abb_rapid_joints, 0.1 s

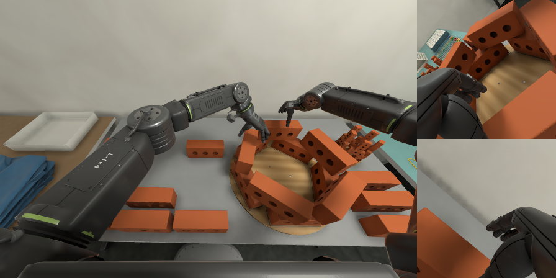R joints 99 55 -113 78 79 -42 33, 643 -360 227, 0 1 -100, 100 -2 0, 81, tips 13 -10 103, 18 89 104, 3 89 105, -11 90 102, -23 86 86. L joints 84 -9 -89 47 116 -66 -60, 516 -181 229, 0 0 -100, 32 95 0, 81, tips 12 10 103, 18 -88 105, 3 -89 105, -10 -90 102, -23 -87 86. Torso joints 731. Base. Head 0 49. Camera 133 -3 659, 66 0 -75, 0 -100 0
T_ROB_R: MoveAbsJ [99.4,55.0,-113.3,78.3,79.4,-42.4,32.7], vmax, fine, tool0;
T_ROB_R: g_MoveTo 80.6;
T_ROB_R: Set_thumb [13.1,-10.4,103.3];
T_ROB_R: Set_index [17.8,88.5,104.5];
T_ROB_R: Set_middle [3.0,89.1,105.2];
T_ROB_R: Set_ring [-10.6,90.0,102.4];
T_ROB_R: Set_little [-22.8,86.3,86.3];
T_ROB_L: MoveAbsJ [84.2,-9.1,-88.8,46.5,116.0,-66.3,-60.4], vmax, fine, tool0;
T_ROB_L: g_MoveTo 80.6;
T_ROB_L: Set_thumb [12.3,10.3,102.9];
T_ROB_L: Set_index [17.6,-87.6,104.8];
T_ROB_L: Set_middle [3.3,-89.3,105.4];
T_ROB_L: Set_ring [-10.5,-90.0,102.2];
T_ROB_L: Set_little [-23.3,-87.0,86.3];
Set_torso [731.2];
Set_base [0.0,0.0,0.0];
Set_head [0.0,48.8];

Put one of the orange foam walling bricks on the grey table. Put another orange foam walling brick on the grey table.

T_ROB_R: MoveAbsJ [98.2,54.5,-113.5,77.9,78.6,-41.3,33.5], vmax, fine, tool0;
T_ROB_R: g_MoveTo 80.4;
T_ROB_R: Set_thumb [13.1,-10.4,103.4];
T_ROB_R: Set_index [17.8,89.0,104.6];
T_ROB_R: Set_middle [3.1,89.3,105.2];
T_ROB_R: Set_ring [-10.6,90.2,102.3];
T_ROB_R: Set_little [-22.9,85.8,86.4];
T_ROB_L: MoveAbsJ [83.2,-8.5,-89.1,47.1,115.8,-66.1,-61.2], vmax, fine, tool0;
T_ROB_L: Set_thumb [12.4,10.4,102.9];
T_ROB_L: Set_index [17.7,-89.0,104.3];
T_ROB_L: Set_middle [3.3,-89.4,105.4];
T_ROB_L: Set_little [-23.5,-88.0,85.4];
Set_base [0.1,0.2,0.0];
